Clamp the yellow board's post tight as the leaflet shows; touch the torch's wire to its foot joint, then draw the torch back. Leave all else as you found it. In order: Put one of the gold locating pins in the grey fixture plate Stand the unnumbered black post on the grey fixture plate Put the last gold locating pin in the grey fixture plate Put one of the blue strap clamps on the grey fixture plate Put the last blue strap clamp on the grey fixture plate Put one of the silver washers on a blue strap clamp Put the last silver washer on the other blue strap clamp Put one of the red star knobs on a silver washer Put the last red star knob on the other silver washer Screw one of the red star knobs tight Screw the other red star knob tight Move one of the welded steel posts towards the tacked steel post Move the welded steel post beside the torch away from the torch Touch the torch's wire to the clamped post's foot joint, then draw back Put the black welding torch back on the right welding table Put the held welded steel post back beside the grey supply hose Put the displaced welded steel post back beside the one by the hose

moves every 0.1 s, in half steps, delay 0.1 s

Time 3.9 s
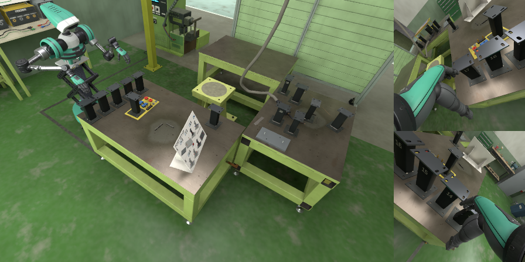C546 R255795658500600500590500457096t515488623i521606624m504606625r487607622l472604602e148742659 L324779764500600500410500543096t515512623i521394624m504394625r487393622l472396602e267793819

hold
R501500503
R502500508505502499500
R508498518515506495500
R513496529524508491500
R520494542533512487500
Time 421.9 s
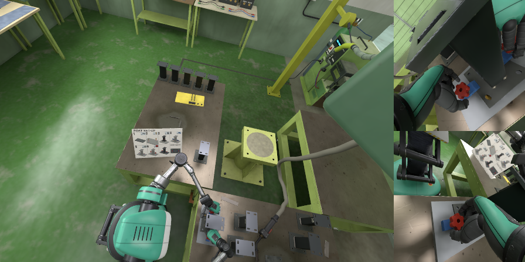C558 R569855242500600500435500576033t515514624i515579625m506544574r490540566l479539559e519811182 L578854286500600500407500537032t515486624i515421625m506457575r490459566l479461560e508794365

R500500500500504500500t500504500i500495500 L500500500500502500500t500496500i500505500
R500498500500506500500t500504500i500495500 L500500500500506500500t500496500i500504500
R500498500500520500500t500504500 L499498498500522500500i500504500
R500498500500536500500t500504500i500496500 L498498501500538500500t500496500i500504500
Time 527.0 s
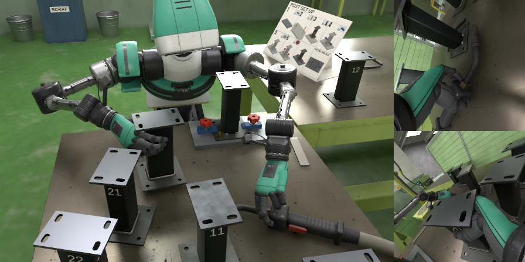C534 R475638456589537527528501404044t507517624i519575625m503576625r488576621l472576609e371646527 L552671415531593478560499580051t517486624i525424625m505415626r490456556l478459551e573628525

Lt499506500i499493500m500495500r500501501l500501501
Lt499510500i499486500m500489499r500500503l500501504
Lt499512500i499483499m501488499r500501505l500501503
Lt499508500i499490499m501493499r500502507l501502504
Li500497500m501500500l501501504
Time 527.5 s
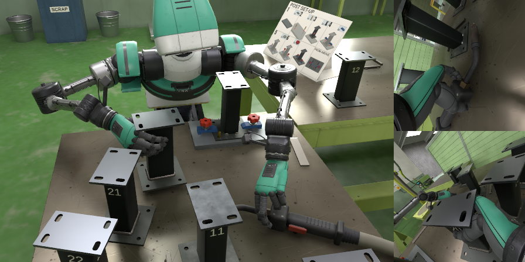C534 R475638456589537527528501404044t507517624i519575625m503576625r488576621l472576609e371647527 L552671415531593478560499580072t516495624i524410625m506405625r490457559l478460554e573628525

Lm500503500r500501502l501501504
Lm500504500r500500502
Li500501500m500504500r500500502
Ll500500501
Lm500501500r500501501
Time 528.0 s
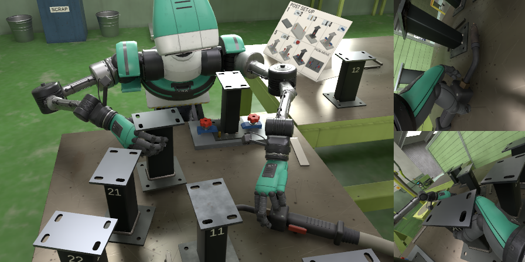C534 R475638456589537527528501404044t507517624i519575625m503576625r488576621l472576609e371647527 L552672415531593478560499580077t515499624i524408625m506407625r490459565l479461559e573628525

Lr500501501
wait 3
R499492504 L499498504
hold
hold
R497486503
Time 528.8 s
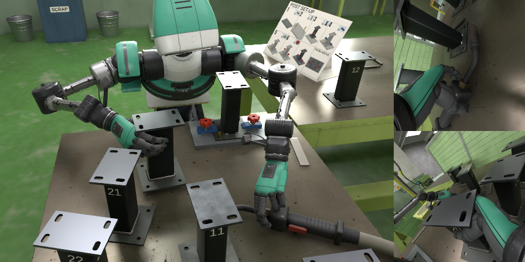C534 R476639456589537527528501404044t507517624i519575625m503576625r488576621l472576609e371647527 L551672415531593478560499580076t515499624i524408625m506407625r490460566l479461560e573628525

hold
hold
L499482504
L498466507
L499446511
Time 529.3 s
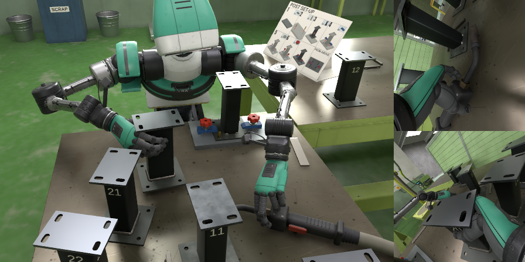C534 R475639456589537527528501404044t507517624i519575625m503576625r488576621l472576609e371647527 L551671415531593478560499580076t515499624i524408625m506407625r490460566l479461560e573628525

L503434520
L511418536
L515406552500500502500e540456533
L516408568504498509500
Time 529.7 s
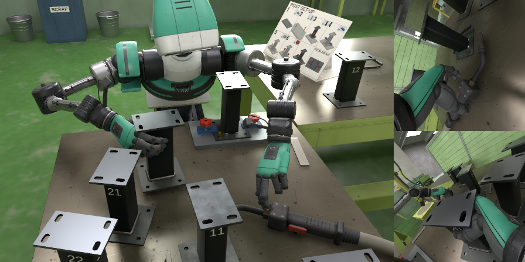C534 R475639456589537527528501404044t507517624i519575625m503576625r488576621l472576609e371647527 L553655420530593478560499580076t515499624i524408625m506407625r490460566l479461560e578621529

R503486505 L512416579509498518500
R526484506 L508428589513498526500
R555480506498502500500 L507434593515498527500
R574478506 L508438597513498528500e551488555
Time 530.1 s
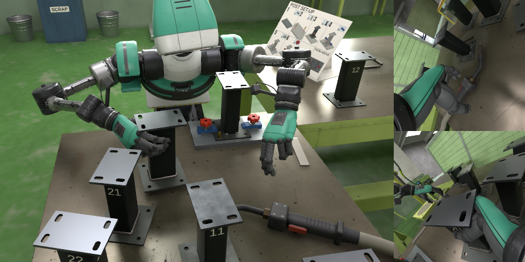C534 R480638456589537526528501404044t507517624i519575625m503576625r488576621l472576609e373647524 L554641437517597485559502581076t515499624i524408625m506407625r490460566l479461560e589617539

R578480507498504500500 L511442600510498524500e554492565
R576482505 L516442603504496517500e553494569
R576482507498504499500 L520442602501496510500e548498574
R574482506 L524444603498494507500
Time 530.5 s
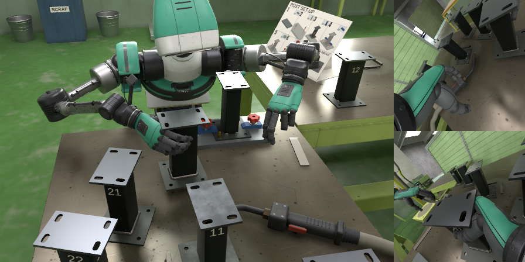C534 R495638456589537525527501404044t507517624i519575625m503576625r488576621l472576609e379648517 L556632454505599488557507582076t515499624i524408625m506407625r490460566l479461560e597616549

R574486506 L526452603498494507500
R573484504498504500500 L526450601498494507500
R574482506e551494464 L526444603498496507500
R574482508498504499500e553494466 L526438603496496507500
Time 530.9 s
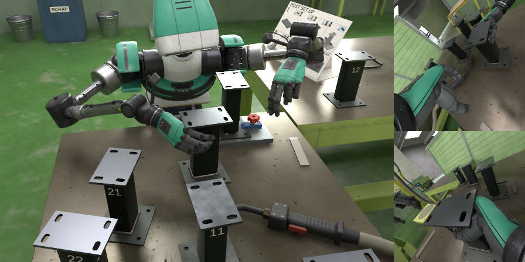C534 R512637457590537523525500403044t507517624i519575625m503576625r488576621l472576609e391649508 L562621475501599485553512584076t515499624i524408625m506407625r490460566l479461560e607618568

R574482506498504499500e557496467 L528436600498496507500
R576486505e562500468 L527440596501496506500
R573486504498504500500e563500471 L528438592505496505500
R572488506e563498473 L528434592505498505500e504504522
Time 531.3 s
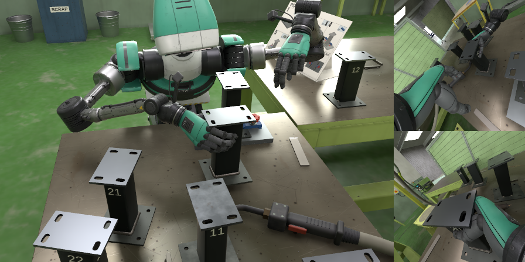C534 R526636457591536522523499403044t507517624i519575625m503576625r488576621l472576609e401649503 L567611492498599484550515585076t515499624i524408625m506407625r490460566l479461560e609619577

R570488509498504500500e562498478 L532432591507500502500e502502510
R572488506e567498481 L533434587507500502500
R574488506e570496484 L531436579507500502500
R576490505498502500500e571494486 L525446566507500502500
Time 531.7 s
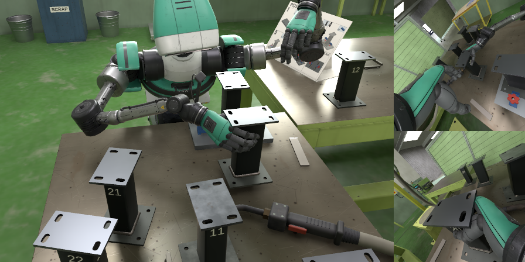C534 R541636457591536520522499402044t507517624i519575625m503576625r488576621l472576609e414650498 L573598508496599488549513586076t515499624i524408625m506407625r490460566l479461560e610619581

R574490506498504500500e570494490 L521458548
R563492504e563494494 L511476528
R549492506e549494498 L503488514502500500500
R526490506e529494499
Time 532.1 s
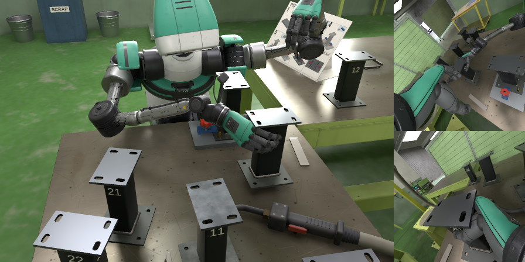C534 R556637457591536519520499402044t507517624i519575625m503576625r488576621l472576609e428649496 L577592516495599490549511587076t515499624i524408625m506407625r490460566l479461560e610617582

Re510494499
hold
hold
hold
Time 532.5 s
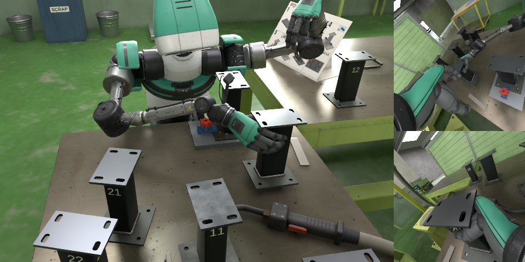C534 R558638458591536518520499402044t508517624i519575625m503576625r488576621l472576609e432649496 L577592516495599491549510587076t515499624i524408625m506407625r490460566l479461560e610616582

L497496505
hold
R495482503 L494494508
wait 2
R495484503 L497496505
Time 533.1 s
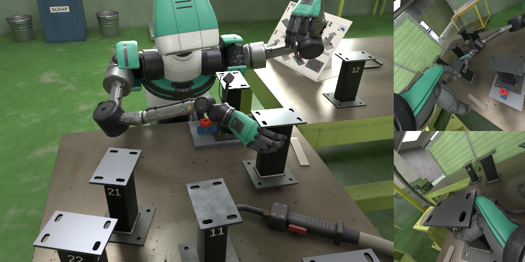C534 R558638457591536518520499402044t508517624i519575625m503576625r488576621l472576609e432649496 L577592516495599491549510587076t515499624i524408625m506407625r490460566l479461560e610616582

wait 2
R497486503
R499492502
R500496502
R500498502
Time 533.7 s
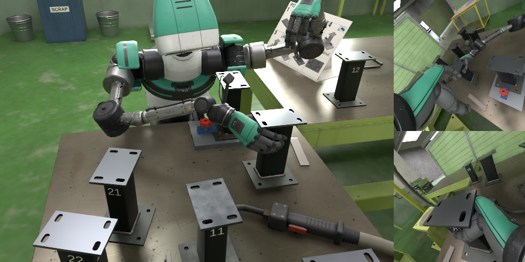C534 R558638457591536518520499402044t508517624i519575625m503576625r488576621l472576609e432649496 L577592516495599491549510587076t515499624i524408625m506407625r490460566l479461560e610616582

R500496500
R496498501
R497498503e498500499
R495498503e496500499
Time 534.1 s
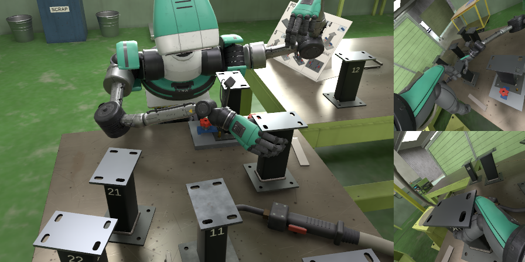C534 R559641457591536518520499402044t508517624i519575625m503576625r488576621l472576609e432650496 L577592516495599491549510587076t515499624i524408625m506407625r490460566l479461560e610616582

R497498505e498500500
R497498503e498502500
R497498505e498502500
R495498503e498502500
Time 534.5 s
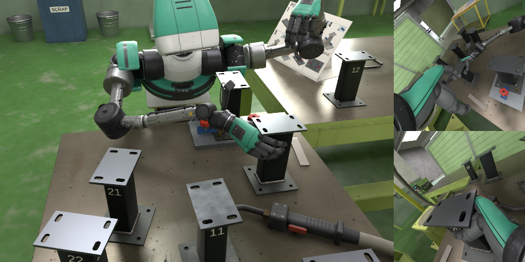C534 R559643457591536518520499402044t508517624i519575625m503576625r488576621l472576609e432652496 L577592516495599491549510587076t515499624i524408625m506407625r490460566l479461560e610616581

R495498503e496500501
R497502503e498500500
R499506504e500502500
R499510504e500504500
